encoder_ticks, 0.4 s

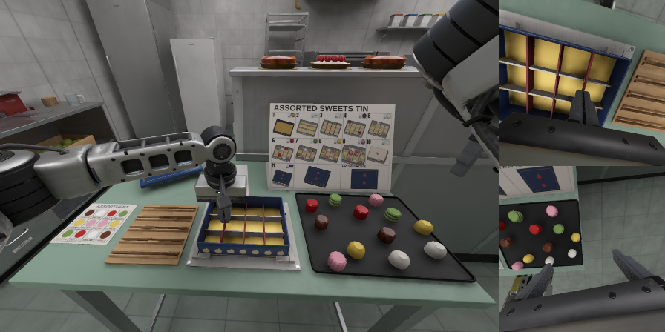R joints 122 1 99 80 57 87 102, 382 -525 1070, 0 0 -100, 0 -100 0, 110. L joints 88 17 -90 89 88 -90 64, 448 22 910, 0 0 -100, 13 99 0, 2. Torso joints 375. Base. Camera 129 -9 1269, 84 -9 -54, -10 -99 0
3436,2060,3178,2959,2693,3037,3213,110,3053,2239,1029,3060,3053,1024,2781,2,375,0,0,2048

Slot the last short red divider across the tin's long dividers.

3436,2060,3178,2958,2694,3037,3214,110,3032,2238,1018,3055,3034,1042,2778,0,375,0,0,2048
